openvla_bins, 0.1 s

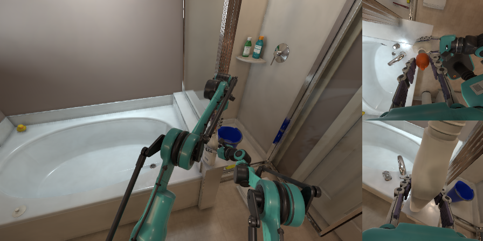R 186 164 1044, -46 -8 89, 85 -34 41, 48. L 188 17 913, 0 77 64, 60 51 -61, 37. Camera 1597, 0 -77 -64

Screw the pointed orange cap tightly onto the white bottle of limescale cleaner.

128 128 128 128 128 128 84 128 128 128 128 122 123 60
